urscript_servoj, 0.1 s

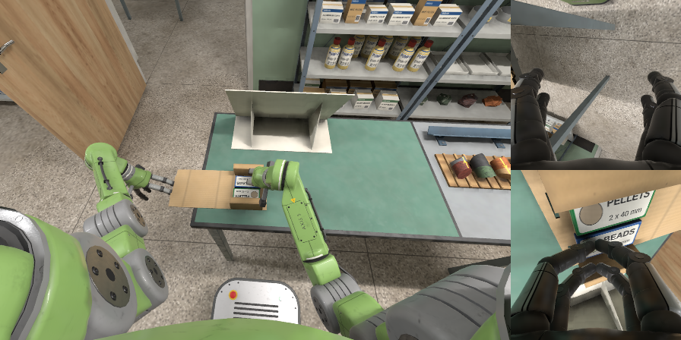R joints -25 -9 21 101 156 98 90, 493 29 901, 42 32 -85, -1 94 34, 0, tips 18 -7 146, 18 6 147, -18 7 148, -18 -7 148. L joints 40 11 43 28 59 -120 -88, 459 409 810, 1 -40 -91, -1 91 -40, 126, tips 18 74 146, 18 -74 147, -18 -74 147, -18 74 147. Torso joints 766. Base. Head 4 58. Camera 101 6 1598, 53 4 -85, 7 -100 0
servoj([-0.4446, -0.1514, 0.3585, 1.7676, 2.7250, 1.7172, 1.5708]) # right
rq_move(255) # right
set_thumb([0.018, -0.007, 0.146]) # right
set_index([0.018, 0.006, 0.147]) # right
set_middle([-0.018, 0.007, 0.148]) # right
set_ring([-0.018, -0.007, 0.148]) # right
servoj([0.6922, 0.1982, 0.7519, 0.4829, 1.0352, -2.0907, -1.5396]) # left
rq_move(0) # left
set_thumb([0.018, 0.074, 0.146]) # left
set_index([0.018, -0.074, 0.147]) # left
set_middle([-0.018, -0.074, 0.147]) # left
set_ring([-0.018, 0.074, 0.147]) # left
set_torso([0.766])
set_base([0.000, 0.000, 0.0000])
set_head([0.0710, 1.0136])

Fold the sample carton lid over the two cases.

servoj([-0.4469, -0.1458, 0.3473, 1.7546, 2.7343, 1.6957, 1.5809]) # right
set_thumb([0.018, -0.005, 0.145]) # right
set_index([0.018, -0.001, 0.144]) # right
set_middle([-0.018, -0.001, 0.144]) # right
set_ring([-0.018, 0.001, 0.144]) # right
servoj([0.6921, 0.2059, 0.7447, 0.4791, 1.0334, -2.0878, -1.5417]) # left
set_base([0.000, 0.000, 0.0003])
